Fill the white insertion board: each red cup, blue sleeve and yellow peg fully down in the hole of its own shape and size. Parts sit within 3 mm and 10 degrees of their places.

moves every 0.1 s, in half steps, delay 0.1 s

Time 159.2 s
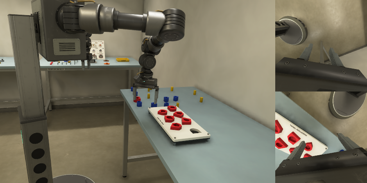C518 R515599514500600500407500537110e535500463 L395592661500600500540500592056e344500669

L499500498 B508500578
B508500580
B509500579
B509500579
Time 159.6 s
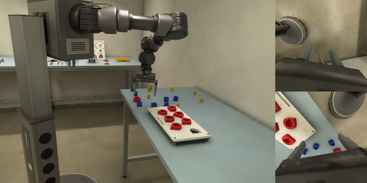C518 R514599549500600500401500512110e547500508 L361592660500600500516500599056e306500652

R500500500 B508500573
B507500568
B507500558
B506500550
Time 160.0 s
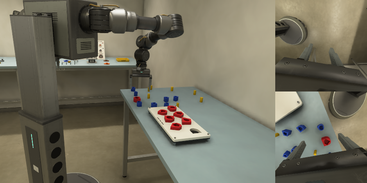C518 R508600572500600500400500494110e547500533 L338592654500600500498500600056e287500639

R501500497 L502500499 B504500538
L503500501 B503500525
B502500512
R503500497 L504498500
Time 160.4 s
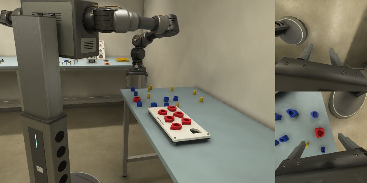C518 R502599584500600500401500484110e545500554 L324593649500600500488500599056e274500626

R503500497
hold
hold
hold
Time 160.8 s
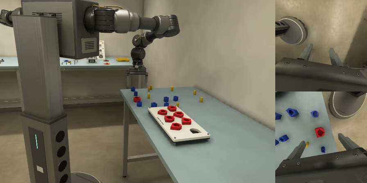C518 R503600584500600500401500484110e546500554 L325592649500600500488500599056e274500627

R500508500500500500463 B500500500
R503520501
R505540502
R506552504
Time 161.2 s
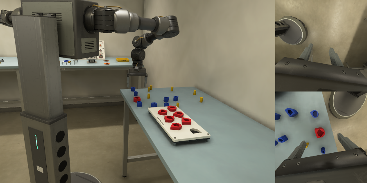C518 R503604584500600500401500484092e545503554 L325592649500600500488500599056e274500627

R506554504
R504548505
R503536503
R503526501500498500500
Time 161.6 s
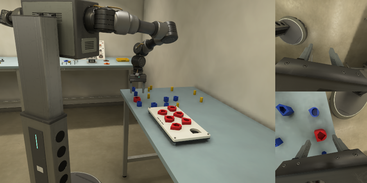C518 R504614585500600499401500484073e544510554 L325592649500600500488500599056e274500627

R503514501
hold
hold
R498500501
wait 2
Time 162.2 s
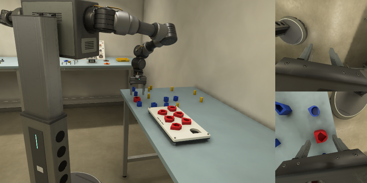C518 R504616585500600499401500483073e544512555 L325592649500600500488500599056e274500627

R500508500500500500488
R498520501
R498532501
R498538501
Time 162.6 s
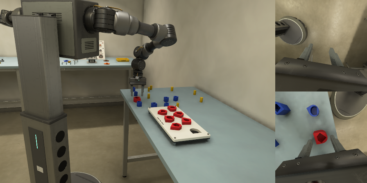C518 R504619586500600499401500483061e543514555 L325592649500600500488500599056e274500627

R500532500
R500522500
hold
R500502500
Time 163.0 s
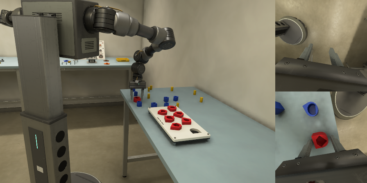C518 R504624586500600499401500483061e542518555 L325592649500600500488500599056e274500627

hold
R500500500502502499482
hold
R500500500500500500500
hold
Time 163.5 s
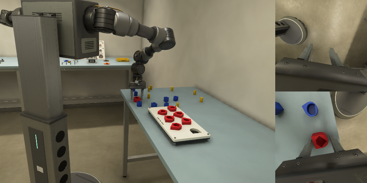C518 R504624586500600500401500484046e542518555 L325592649500600500488500599056e274500627

hold
hold
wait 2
R501484497
R502466495500502500500e509472496
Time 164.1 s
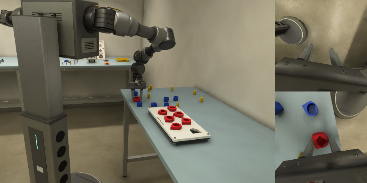C518 R504624586500600500401500483046e542518555 L325592649500600500488500599056e274500627

R511446480500508500500e520458481
R522436460500514500500e530452459
R537446432500524500500
R549464410498532501500
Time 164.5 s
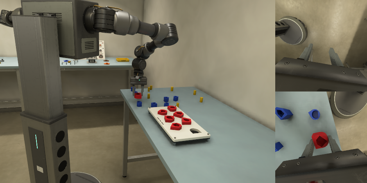C518 R507613580501600500400501491046e548509547 L325593649500600500488500599056e274500627

R559482397498536501500
R560490395500536500500
R559492393500538500500
R559492393500538500500
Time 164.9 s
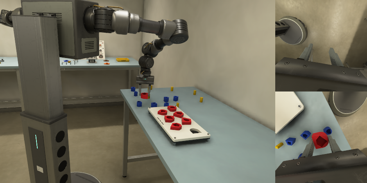C518 R519609559500600500401500516046e556506520 L325592649500600500488500599056e274500627

R558492395500538500500
R558492395500538500500
R558492395498538501500
R560492395498538501500
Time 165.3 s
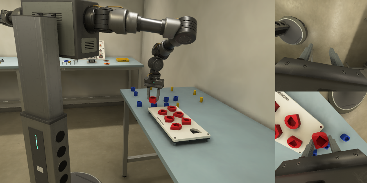C518 R531607537500600500410500543046e555504489 L325592649500600500488500599056e274500627

R560492395499538498500
R558492395499538498500
R558492395499538498500
R558490395500538500500
